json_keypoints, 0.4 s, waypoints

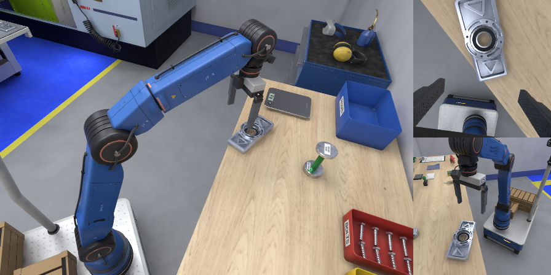R 907 -31 165, -1 -1 -100, 0 -100 1, 128. Camera 492 -544 731, 33 59 -74, 90 -42 6
{"arm": {"points": [907.6, -29.7, 285.4, 906.9, 42.6, 164.5, 906.8, -104.9, 166.3]}}

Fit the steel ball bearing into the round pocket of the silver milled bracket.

{"done": true}
